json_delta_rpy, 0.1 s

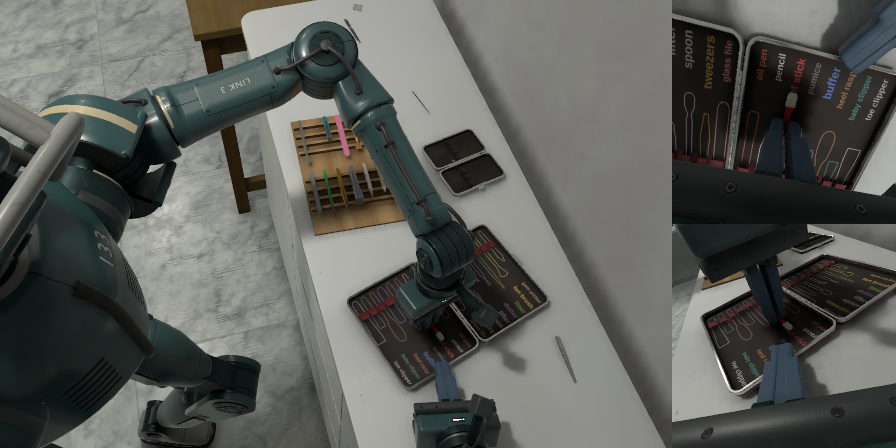R 536 100 818, -19 90 -39, 98 21 1, 0. L 509 187 808, 3 -3 -100, -76 -65 0, 5. Base. Camera 422 -244 1747, -8 52 -85, 99 16 1

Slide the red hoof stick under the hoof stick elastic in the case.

{"left": {"position": {"x": -3.5, "y": 3.6, "z": -0.2}, "grip": 0.00}}
